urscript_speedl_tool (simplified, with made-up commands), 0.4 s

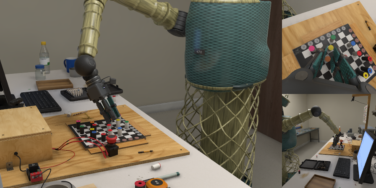R -112 506 1371, 47 87 -16, -33 0 -94, 21. Camera 562, 0 29 96, 100 -1 0

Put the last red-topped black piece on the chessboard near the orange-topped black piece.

speedl(in_tool([0.011, 0.001, -0.019, 0.00, 0.00, 0.00]), a=5)
rq_move(207)
